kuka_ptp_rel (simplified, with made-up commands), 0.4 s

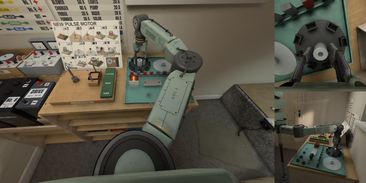R joints 40 102 -87 67 100 -97 50, 849 -59 42, 0 0 -100, 37 93 0, 52. Torso joints 564. Base. Head -3 52. Camera 231 -4 467, 62 -4 -78, -6 -100 0

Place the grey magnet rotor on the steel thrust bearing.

PTP_REL {A1 0.02, A2 -0.12, A3 0.02, A4 0.04, A5 -0.11, A6 0.00, A7 -0.48}
GRIP(26.1)
